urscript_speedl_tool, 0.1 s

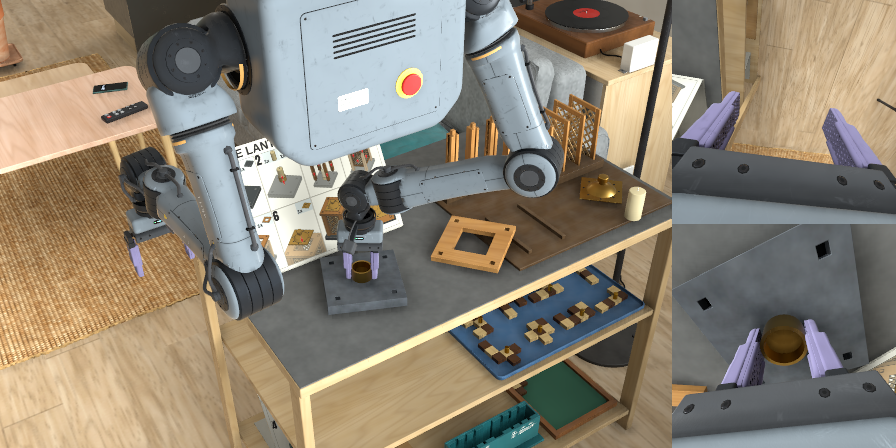R -2 1102 1348, 0 100 0, -100 0 9, 46. L -390 956 1230, 0 100 0, -88 0 -48, 94. Base. Camera 1966, -3 59 81, 100 5 0

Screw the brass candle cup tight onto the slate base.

speedl(in_tool([0.000, 0.001, 0.000, 0.07, 0.03, -0.01]), a=5) # right
rq_move(96) # right
speedl(in_tool([0.000, 0.000, 0.000, 0.00, 0.00, 0.00]), a=5) # left
rq_move(0) # left
set_base([0.000, 0.000, 0.00])
